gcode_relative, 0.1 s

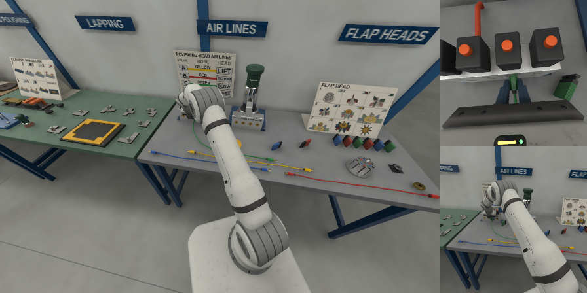R 822 89 59, 43 -21 -88, -44 -90 0, 16. Base. Head -15 48. Camera 0 130 665, 65 -17 -74, -25 -97 0

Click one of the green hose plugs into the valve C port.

G91 G1 X0.0 Y0.0 Z0.0 A-0.1 B0.0 C0.2 S32.4
